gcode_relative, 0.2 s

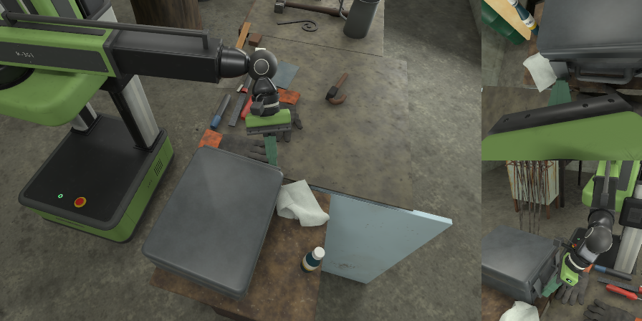R 80 814 68, 52 30 -80, 27 -95 -19, 0. Camera 487 841 702, -52 -15 -84, -28 96 0

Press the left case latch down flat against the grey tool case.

G91 G1 X5.8 Y0.6 Z-4.2 A-1.0 B1.5 C0.0 S0.0
